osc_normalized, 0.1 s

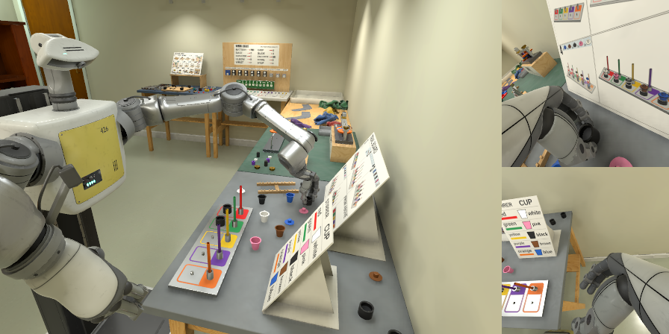R 478 -383 221, -27 64 -72, 84 -21 -50, 47, tips 13 19 134, 25 82 136, 7 82 135, -10 43 71. L 757 314 21, 0 0 -100, -49 -87 0, 23, tips 15 -31 134, 26 -71 135, 6 -70 135, -11 -44 69. Base. Camera 760 -677 579, -21 89 -40, 97 23 1

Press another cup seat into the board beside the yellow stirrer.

[0.000, 0.000, 0.000, 0.000, 0.000, 0.000, 0.09, 0.000, 0.000, 0.000, 0.000, 0.000, 0.000, 0.000, 0.000, 0.000, 0.000, 0.000, 0.000, -0.044, -0.047, 0.092, 0.000, 0.000, 0.000, 0.84, -0.005, 0.036, 0.018, 0.004, -0.012, 0.006, 0.001, -0.017, 0.008, 0.000, 0.000, -0.007, 0.000, 0.000, 0.000]
